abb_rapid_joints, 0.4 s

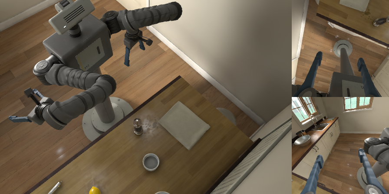R joints 101 -24 56 94 -37 131 10, 245 -426 473, -85 -23 -48, -24 97 -3, 124. L joints 107 40 -62 127 -111 144 -135, 305 150 295, 0 0 -100, 7 -100 0, 124. Camera 892 -400 1315, -32 34 -88, 75 66 -1
T_ROB_R: MoveAbsJ [100.9,-23.7,56.1,94.3,-37.4,130.8,9.9], vmax, fine, tool0;
T_ROB_R: g_MoveTo 124.0;
T_ROB_L: MoveAbsJ [107.1,39.7,-61.6,127.1,-110.6,144.1,-135.0], vmax, fine, tool0;
T_ROB_L: g_MoveTo 124.0;

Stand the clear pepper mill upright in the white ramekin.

T_ROB_R: MoveAbsJ [89.4,-25.1,39.1,96.0,-63.6,149.3,-15.6], vmax, fine, tool0;
